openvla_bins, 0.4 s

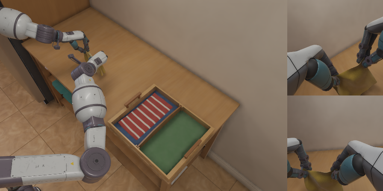R -272 -205 1333, -29 -7 95, 80 -56 20, 0, tips 20 51 152, 29 69 157, 7 54 151. L -345 -274 1378, 29 48 83, -75 65 -12, 0, tips 21 -46 154, 26 -65 155, 6 -59 153. Base. Camera 1114, -1 -59 -81

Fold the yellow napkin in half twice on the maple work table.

127 132 133 145 141 118 0 128 128 128 128 128 128 128 128 128 127 132 133 146 141 118 0 128 128 128 128 128 128 128 128 128 128 128 128
